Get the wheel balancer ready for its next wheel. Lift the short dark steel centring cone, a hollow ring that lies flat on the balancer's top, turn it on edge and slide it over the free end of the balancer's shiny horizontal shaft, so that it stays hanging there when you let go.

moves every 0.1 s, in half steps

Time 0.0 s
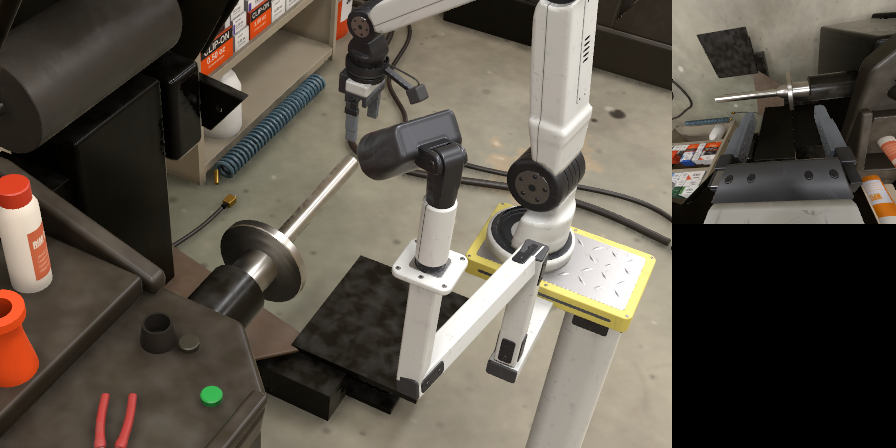C541 R524735581500600500453500411068

hold
R497502496498502499500
R491506491496508500500
R483512485491514500500
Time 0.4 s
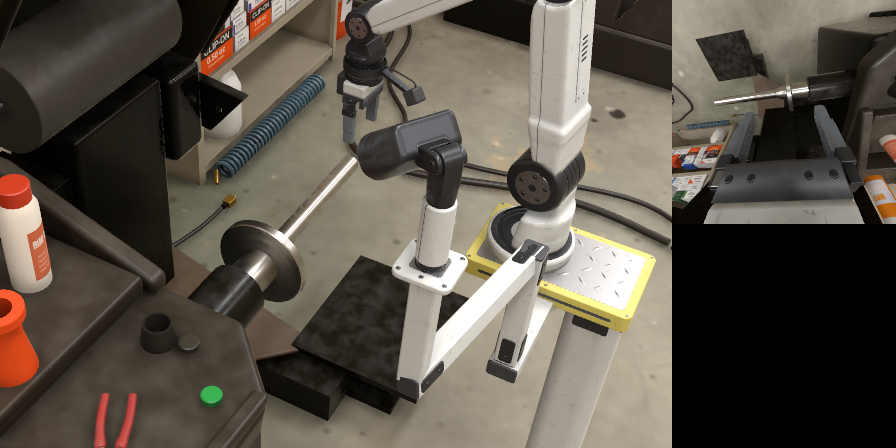C541 R523736581500600499451499413068

R477518478487518500500
R472522471482524500500
R467524466481528502500
R466526464479530501500
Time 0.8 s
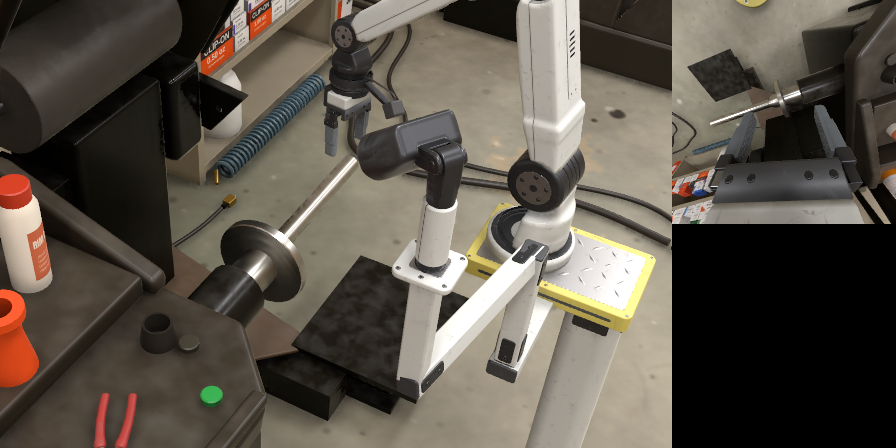C541 R517741574498599485435487425068

R465526463479532501500
R462524464477532502500
R464524465477530502500
R464524465479530501500
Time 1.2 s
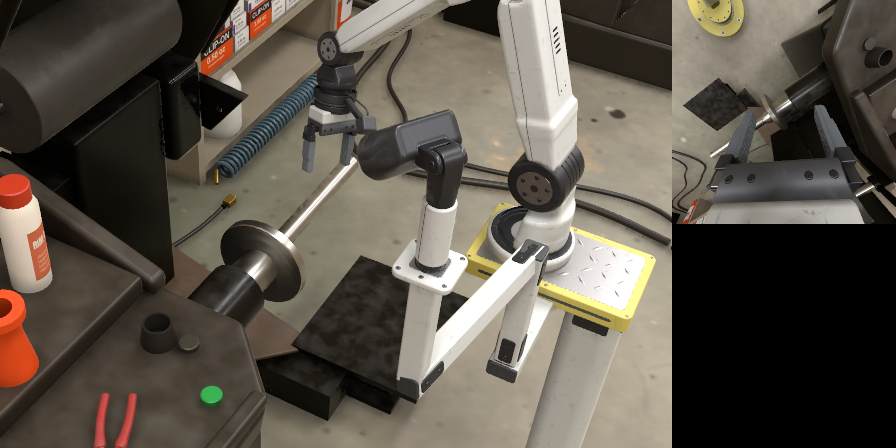C541 R509746566492595471420476445068

R464526465479532501500
R464526465479532501500
R464526465479530503500
R464526465479530503500
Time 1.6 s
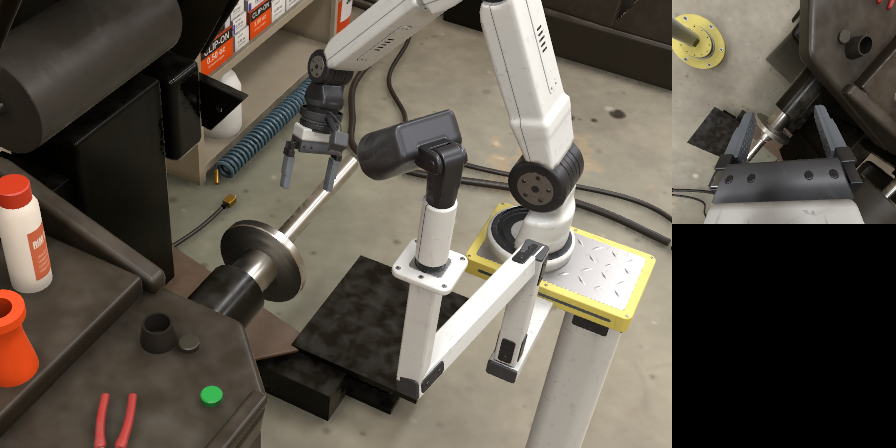C541 R501752559483590459410468469068

R465526463478530500500
R464524465478530500500
R463524467479532501500
R463524467479532501500
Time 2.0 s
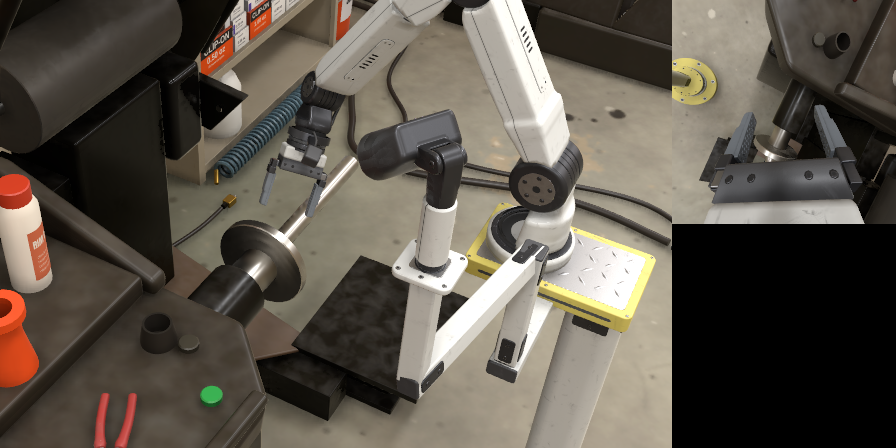C541 R494758551472582451406466495068

R464524465479530503500
R461524466479530503500
R461524466478530500500
R463524467478532500500
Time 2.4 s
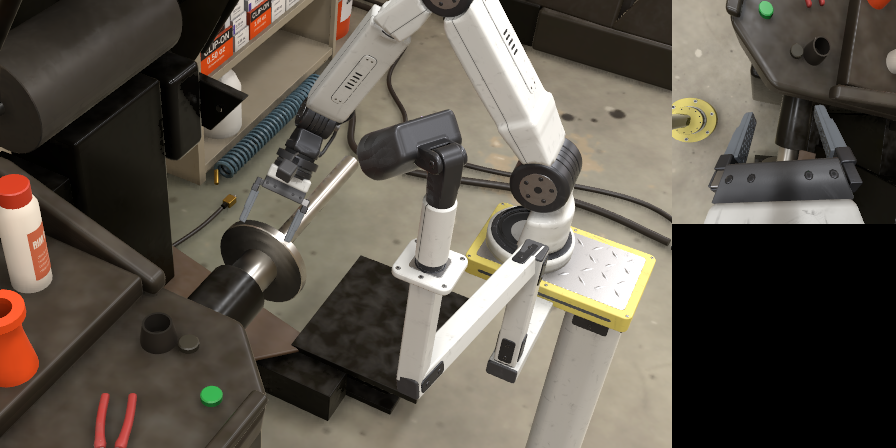C541 R486763544460574446408466522068

R463526467479532503500
R462526468479530503500
R458526468479530501500
R458524468479532501500
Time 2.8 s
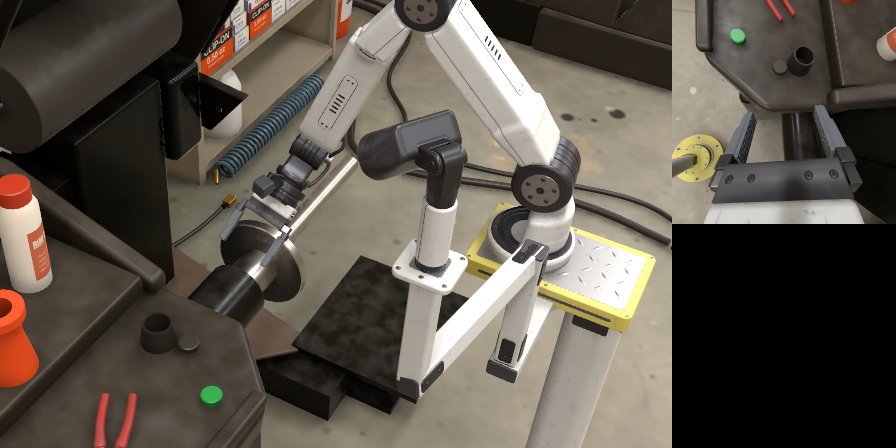C541 R477769537447565446417471547068

R461524470479532501500
R461524470478530500500
R462524468478530500500
R462524468479532501500
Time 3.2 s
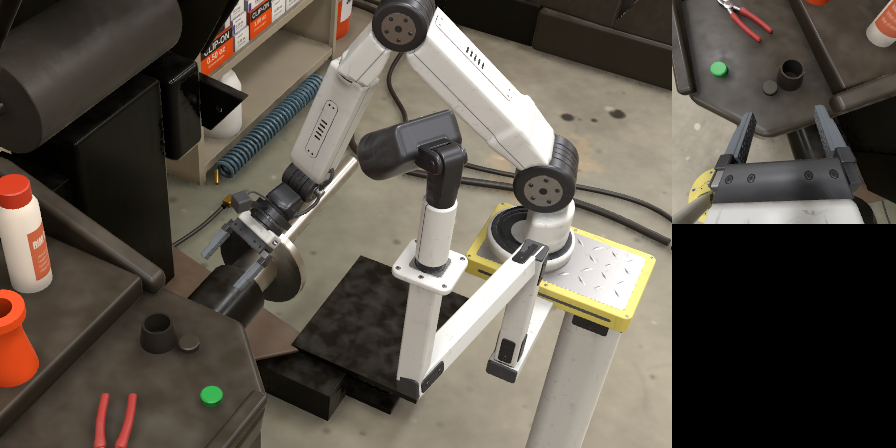C541 R469774530434556450430480569068

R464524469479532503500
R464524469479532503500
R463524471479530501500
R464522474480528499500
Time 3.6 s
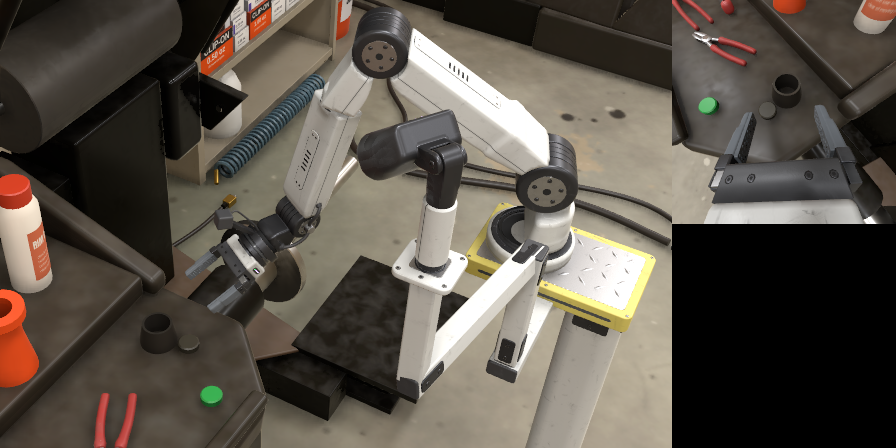C541 R462779524424549457446490583068

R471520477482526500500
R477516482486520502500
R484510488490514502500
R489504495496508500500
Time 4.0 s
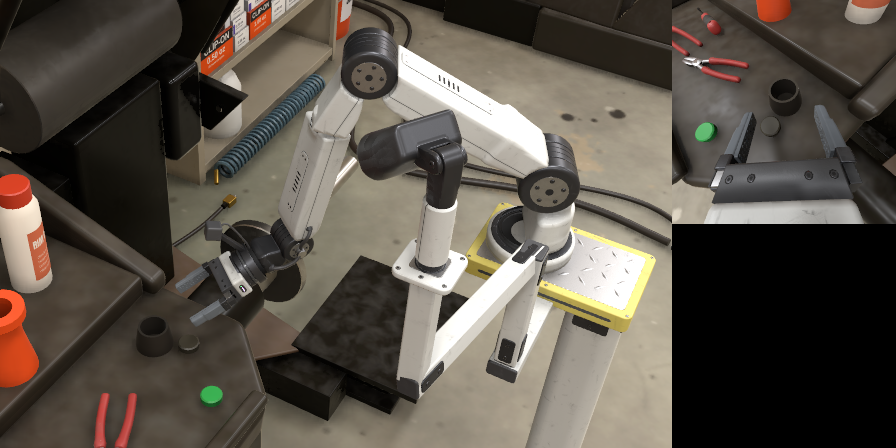C541 R457782520418544464460499592068

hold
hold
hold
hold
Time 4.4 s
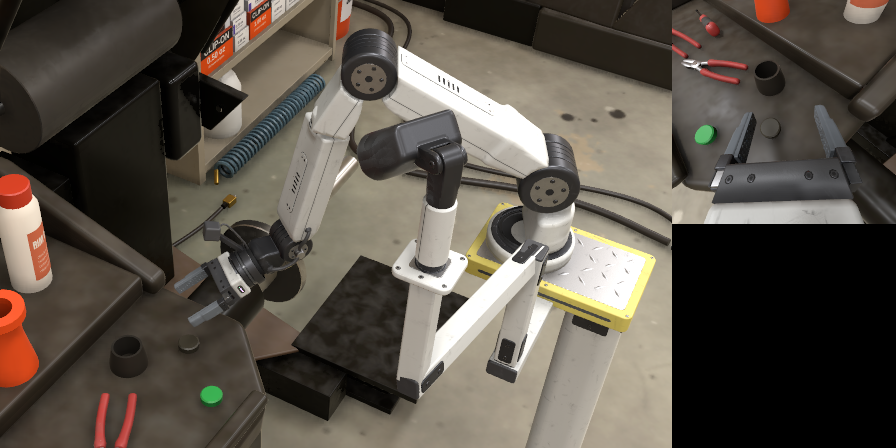C541 R457782520418544465460499592068

hold
hold
R496500498500496500500
R494500495500492500500
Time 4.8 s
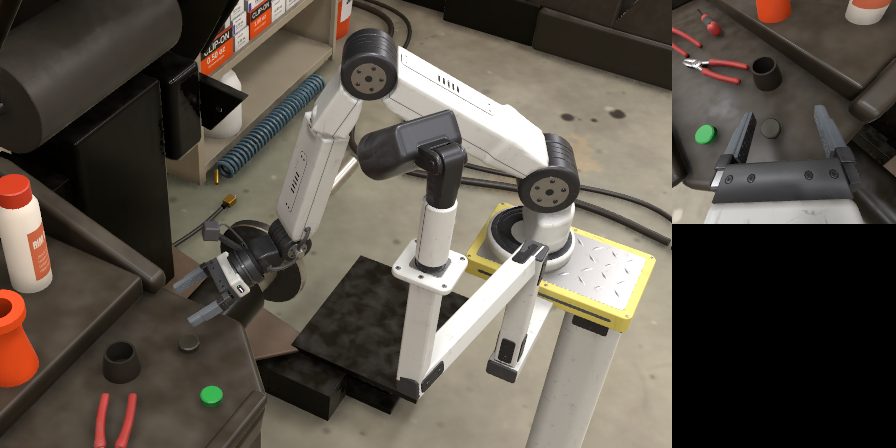C541 R456782519418544463458499591068

R488502492500486500500
R483502489500482500500
R477502487500476500500
R473504482500472500500
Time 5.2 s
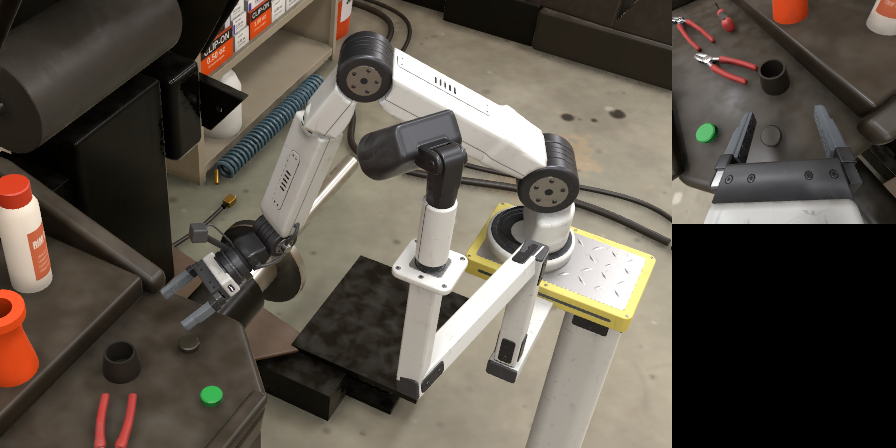C541 R452783517425544451445499584068

R469504481500468500500
R468504480498464499500
R467502482500462500500
R467504482500462500500
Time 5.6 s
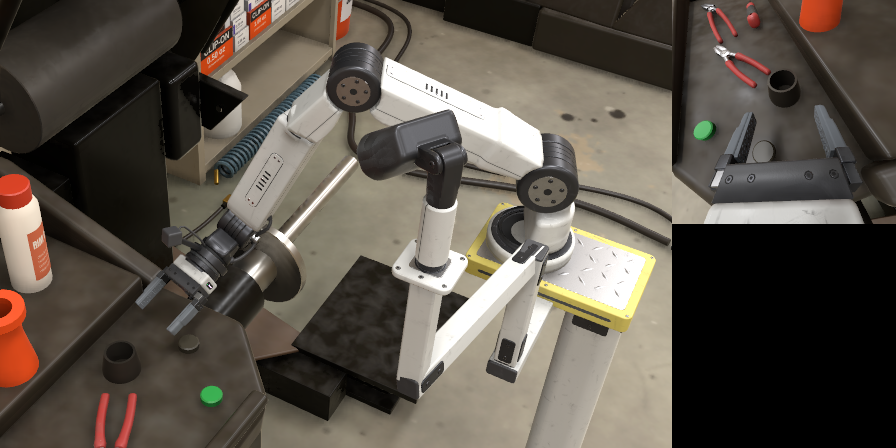C541 R445783513440544433425500567068

R468504480500464500500
R470504479500464500500
R471510477500468500500
R474518476500474500500
